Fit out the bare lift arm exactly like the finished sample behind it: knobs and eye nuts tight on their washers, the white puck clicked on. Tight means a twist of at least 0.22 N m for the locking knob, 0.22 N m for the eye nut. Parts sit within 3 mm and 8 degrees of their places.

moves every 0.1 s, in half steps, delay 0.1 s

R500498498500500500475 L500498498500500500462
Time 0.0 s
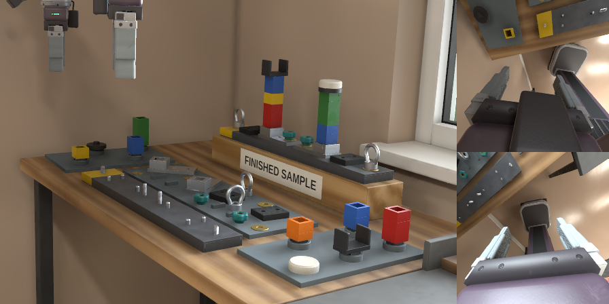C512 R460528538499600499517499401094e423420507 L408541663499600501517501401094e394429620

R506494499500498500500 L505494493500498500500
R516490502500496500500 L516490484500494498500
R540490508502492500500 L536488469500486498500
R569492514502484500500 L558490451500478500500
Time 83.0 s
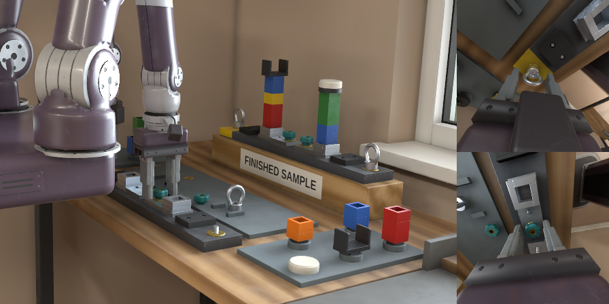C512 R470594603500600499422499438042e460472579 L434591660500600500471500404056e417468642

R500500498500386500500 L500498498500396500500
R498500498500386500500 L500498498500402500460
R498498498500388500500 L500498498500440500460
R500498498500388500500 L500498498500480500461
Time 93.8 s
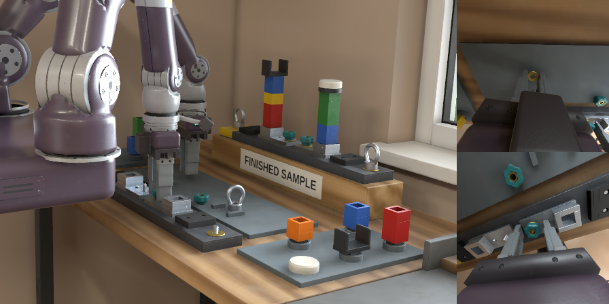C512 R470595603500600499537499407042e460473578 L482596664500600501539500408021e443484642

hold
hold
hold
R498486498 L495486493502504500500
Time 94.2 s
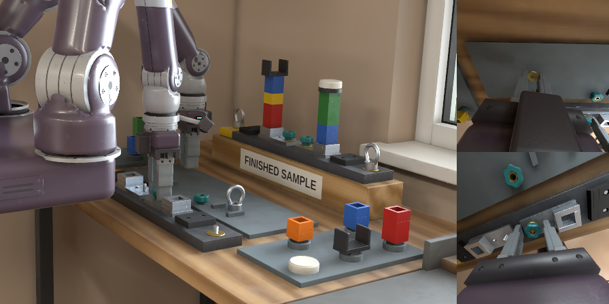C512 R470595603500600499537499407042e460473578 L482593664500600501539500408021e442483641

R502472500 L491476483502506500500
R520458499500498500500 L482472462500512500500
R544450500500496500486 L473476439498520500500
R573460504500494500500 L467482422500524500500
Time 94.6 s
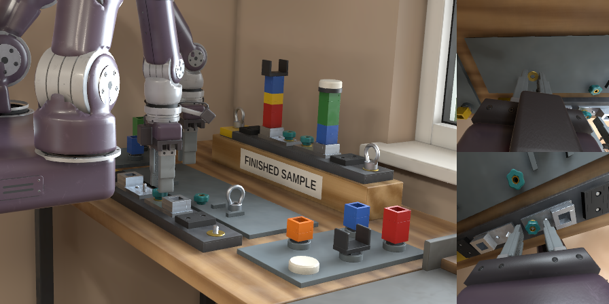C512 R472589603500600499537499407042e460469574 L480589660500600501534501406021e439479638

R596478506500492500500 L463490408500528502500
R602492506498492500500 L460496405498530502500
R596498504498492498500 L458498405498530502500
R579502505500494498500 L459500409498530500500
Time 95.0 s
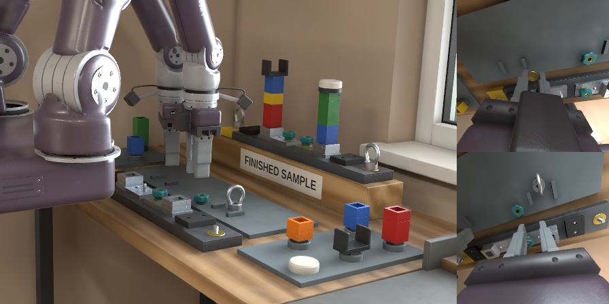C512 R490583605499600499542500409028e468469571 L472587641501600502514502401021e434472627

R563504503502494498500 L462500417498528500500
R545504502 L467502428498522500500
R526506500 L476504443496518501500
R512504500 L482504462496512503500
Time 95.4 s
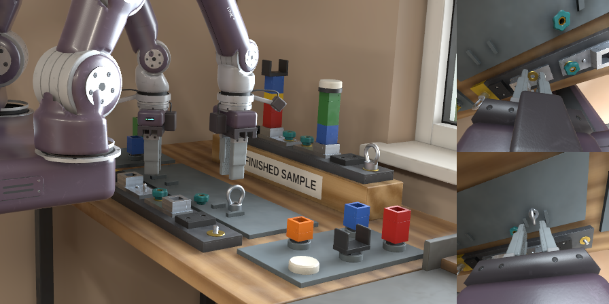C512 R505584605499600500546500411028e476473572 L464587623501600502494502400021e430469617

L489506477498506500500
L494504489500504500500
hold
hold
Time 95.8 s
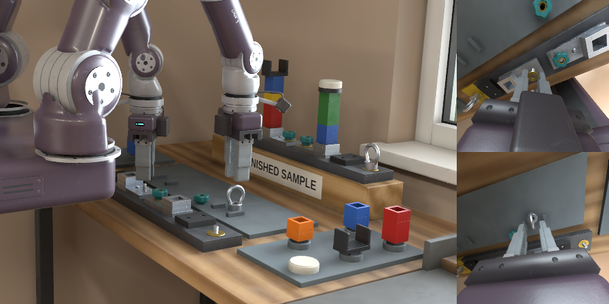C512 R506585606499600500546500411028e477474572 L462589617500600501488501401021e430469615

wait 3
R498498500
hold
hold
R498500500
hold
hold
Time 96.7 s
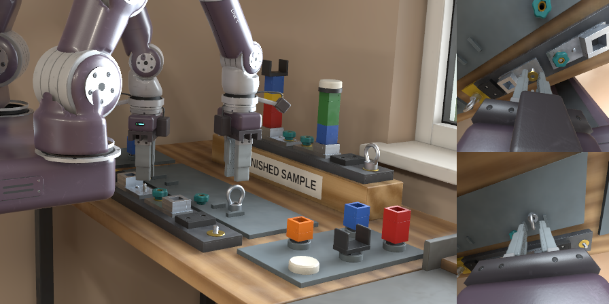C512 R506585606499600500546500411028e477474573 L462589617500600501487501401021e430469615

R498504500 L498502498
R496512499 L498508498
R496522499 L498510500
R498530500 L498508500
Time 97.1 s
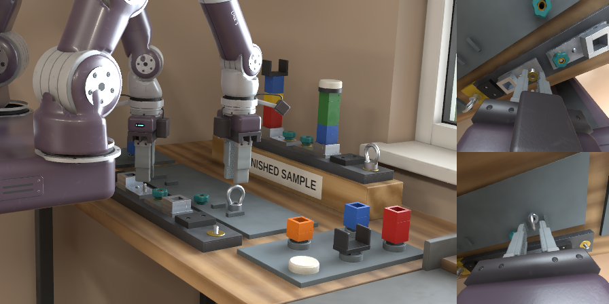C512 R506587606499600500546500411028e478474573 L462590617500600501487501401021e431470615

R500532500 L498506500
R498530498 L498506498
R498520498 L498506498
R498508498500500500472 L498506498
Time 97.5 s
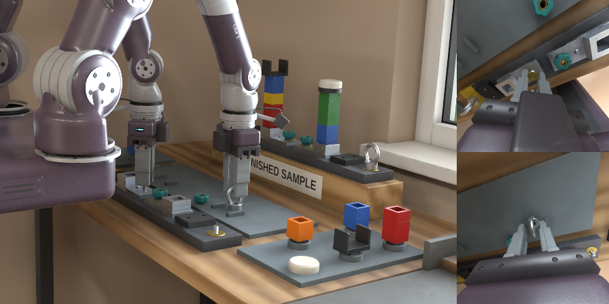C512 R506594606499600500546500411028e480479576 L461592617500600501487501401021e432471615

L500512500
R500498500500498498500 L500518500
L498514498
R498498500500500500500
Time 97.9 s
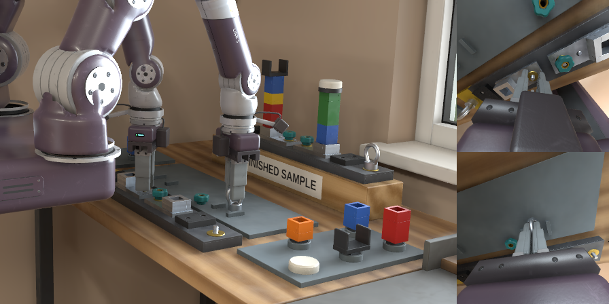C512 R506595606500600499547499412008e480480577 L462595617500600501487501401021e435473615

L498500500
R498496498
R498488498
R500476498
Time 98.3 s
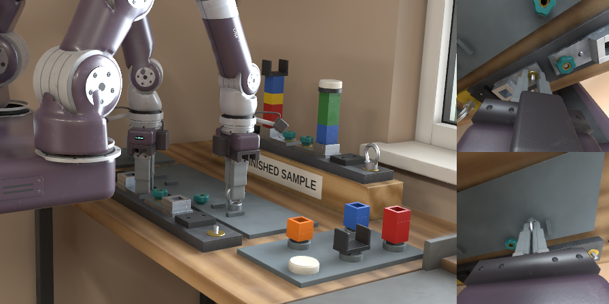C512 R506595606500600499547499412008e480480577 L461595617500600501487501401021e435473615

R500466500
R498466500
R498478500
hold
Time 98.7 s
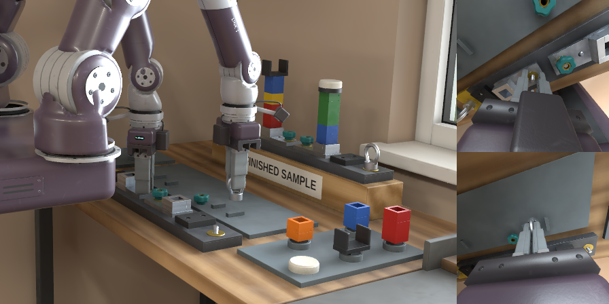C512 R506589606500600499547500412008e478476574 L461595617500600501487501401021e435473615

hold
hold
R500484498 L498498498500500500515
R501470494 L498498498500498500507
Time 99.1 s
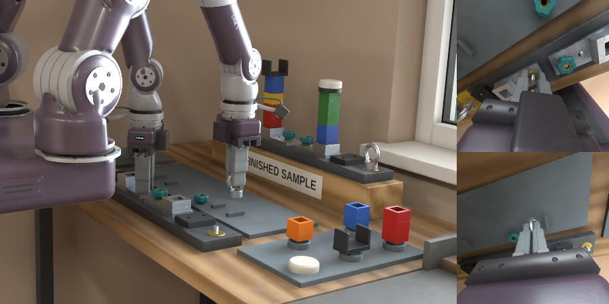C512 R506588606499600499547499412008e478475574 L462595617500600501487501401021e435473615

R511454478500498500500
R523448462500496500500 L500498498500500498503
R534460445498494500500
R545480431498492500500 L498496500500498500500
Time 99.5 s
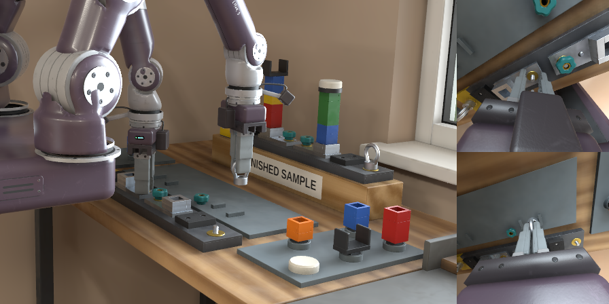C512 R509579602500600500548500412008e476470568 L462595617501600500488500401031e435473615

R543494435498490500500 L500486502500494500500
R533502449498492498500 L507476503500488500500
R521504465500496498500 L522478511500464500500
R511506480 L537486519500440500510
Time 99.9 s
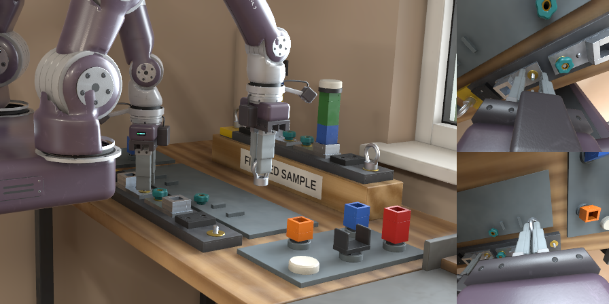C512 R518577589499600499553500415008e480469561 L462593618501600500493500400031e433472615

R505504491498498500500 L548494521500424500500
L553498517500418500500
L555498506500416500500
L556498496500416500500
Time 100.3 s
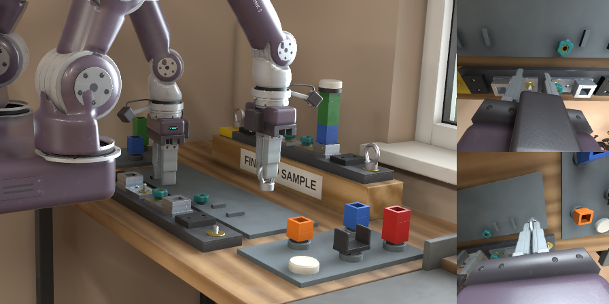C512 R520579586499600499554500416008e481469560 L473591622500600500546500411041e437474618

L554498484502418498500
L549498477502420498500
L541500476500432498500
L529502478500446498500
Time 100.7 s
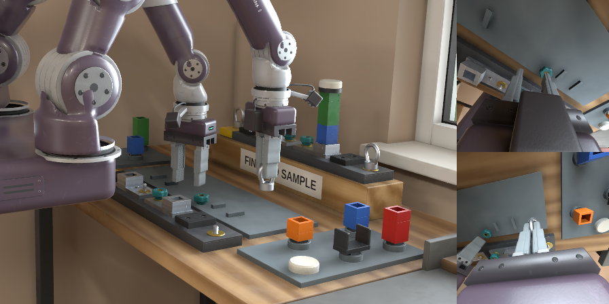C512 R520579586499600499554500416008e481469560 L485591619500600501590501456041e443477616

L518504485500462498500
L511506490500478498500
L503504495500490498500
hold
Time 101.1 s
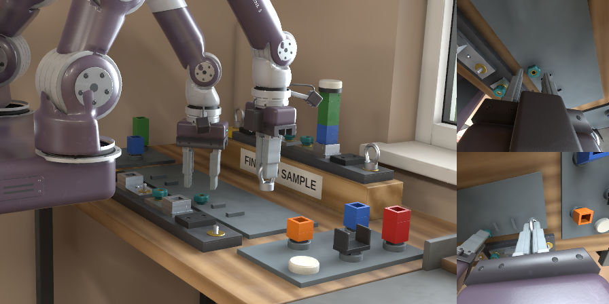C512 R520579586499600499554500416008e481469560 L490592615500600501599500485041e446480614

hold
hold
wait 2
L498498502
hold
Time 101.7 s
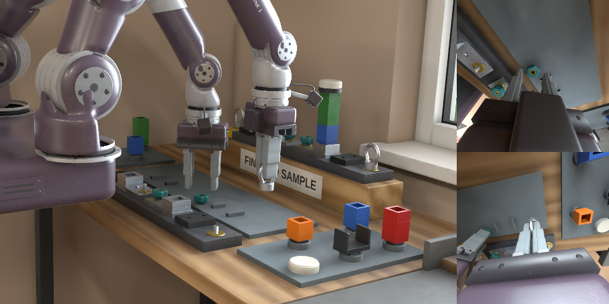C512 R520579586499600499554500416008e481469560 L490592615501600501599499486041e446480614

hold
hold
L498506498
L498512498
L500516500
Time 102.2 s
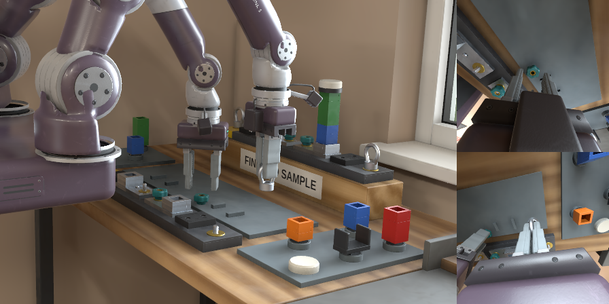C512 R520579586499600499554500416008e481469560 L490593615501600501599499486041e447481614

L500518500
L498518500
L496516501500500500500
L496512501
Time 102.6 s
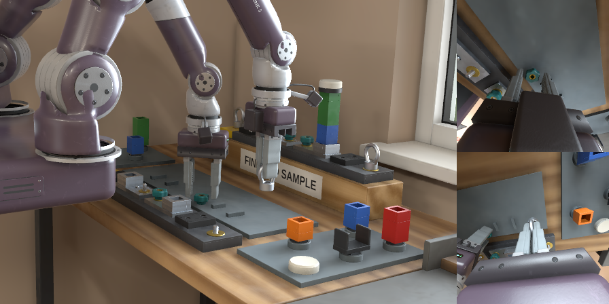C512 R520579586499600499554500416008e481469560 L490597615501600501599499486041e449483614

L498506500500500500460
hold
hold
hold
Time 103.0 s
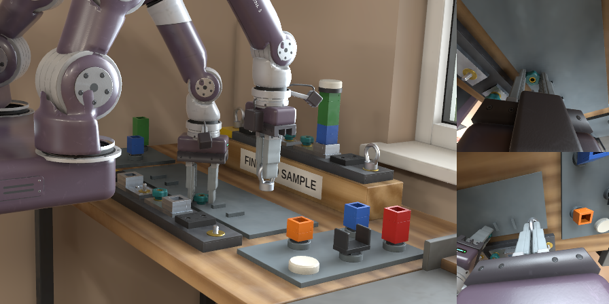C512 R520579586499600499554500416008e481469560 L490599615500600501599500486031e450485614

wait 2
L498496500
L498486500
L498476498
L498468498
L498466500
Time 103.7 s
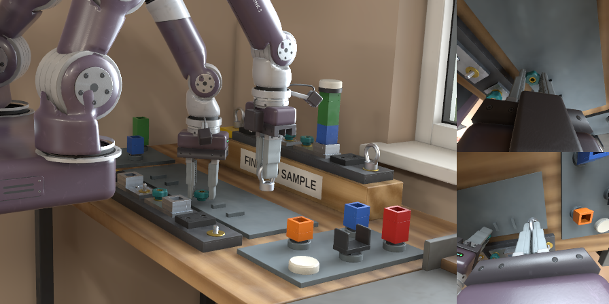C512 R520579586499600499554500416008e481469560 L490596615501600501599500486031e448483614

L498478500
hold
hold
hold
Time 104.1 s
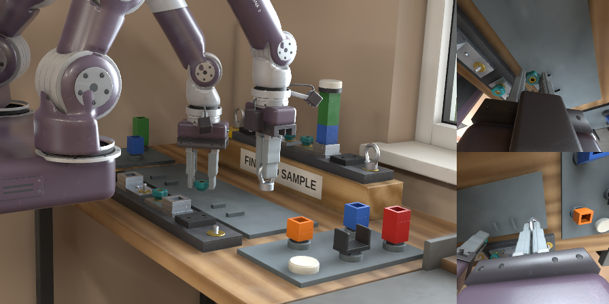C512 R520579586499600499554500416008e481469560 L490592615500600501599500486031e446480614

R493494495502490500500 L492486501500496500500
R488490488502474500500 L480472501500488500500
R478488477500452498500 L454470503500472500500
R469490470498434498500 L432474504500454500500
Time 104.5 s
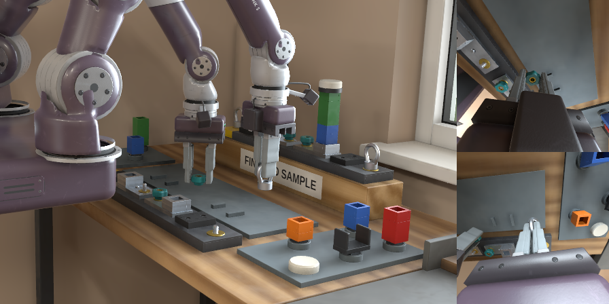C512 R518577584499600500566501425008e480468559 L487588616501600501600499494031e444478614

R465492465498420500500 L418484506500444500500
R464494461498414500500 L412494507500442502500
R464496461500412500500 L422500505500448502500
R462498459500410502500 L438504503500456502500
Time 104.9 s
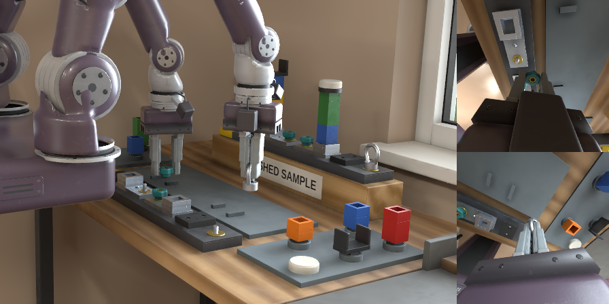C512 R511576576500600500597500477008e475464554 L470586617501600501594499534031e433470614

R462500461498410500500 L456506502500470502500
R464504461498412500500 L472506502500482500500
R464510461498414500500
R467514464500418500500 L496500499500498500500
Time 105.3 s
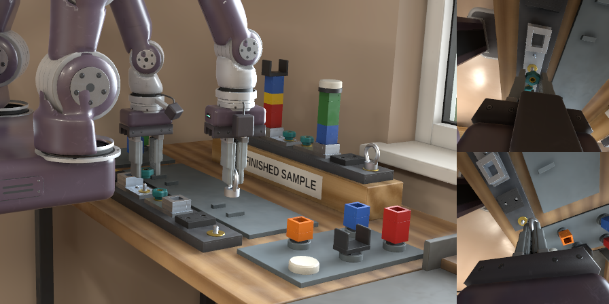C512 R503577567499600500590501544008e470461549 L462587617500600501585499553031e429468615

R471522470500432500500
R478528477500448500500
R486528486500468500500
R493522493500486500500
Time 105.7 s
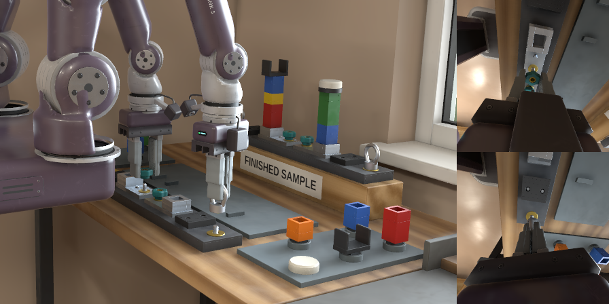C512 R497583561499600500560501580008e470462548 L462587617500600501585499553031e429468615

R496512499
hold
hold
hold
R500502498500498498500 L498504500
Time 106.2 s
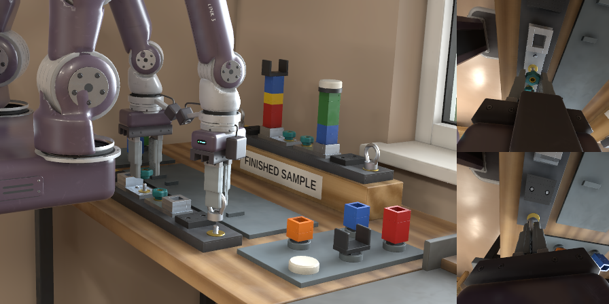C512 R497585561499600500557501582008e472464549 L462587617500600501585499553031e429468615

R502508498 L498508502
R500508500 L498508502
R498508500 L498508500
R498506500 L498506498
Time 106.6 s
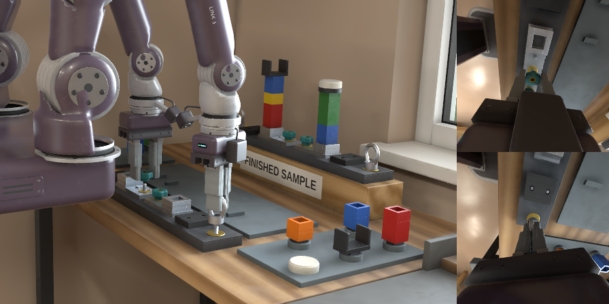C512 R497587561499600499556501583008e474465549 L462589618500600501585499553031e430469615

R498504500 L498504498
R498504500 L498506500
R498504500 L498508500
R498504500 L498508500
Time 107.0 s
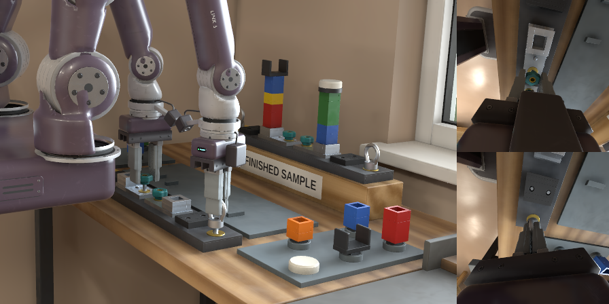C512 R497589561500600500556501583008e475466550 L462590617500600501585499553031e431470615

R498504500 L498508500
R500502500 L498506500
R500502500 L500504500
hold
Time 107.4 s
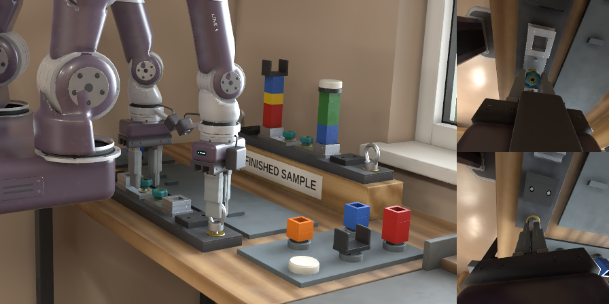C512 R497590561499600500556501583008e476467550 L462593617500600501585500553031e433472615

hold
R498500500500548500500 L500500500500546500500
R498500500500598500500 L498500500500594500500
R498500500500614500500 L498500500500608500500
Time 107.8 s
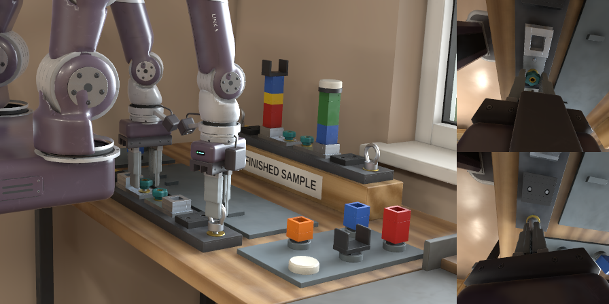C512 R497590561499600499568501573008e476467550 L462593617500600501592500540031e433472615

R498500500500614500500 L498500500500610500500
R498500500500614500500 L498500500500610500500
R498500500500614500500 L498500500500608500500
R498500500500616500500 L498500500500610500500
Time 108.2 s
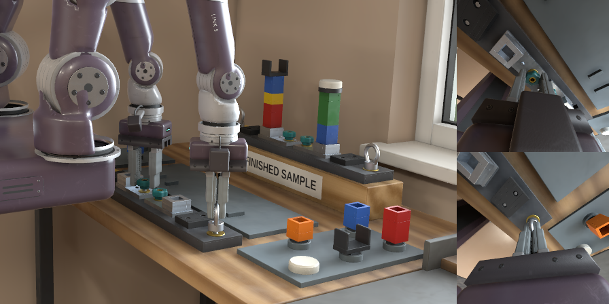C512 R497590561499600499600501494008e476467550 L462593617501600501591500458031e433472615

R498500500500616500500 L498500500500610500500
R498500500502616500500 L498500500500610500500
R500500500502614500500 L498500500500608500500
R500500500500614500500 L498500500500608500500
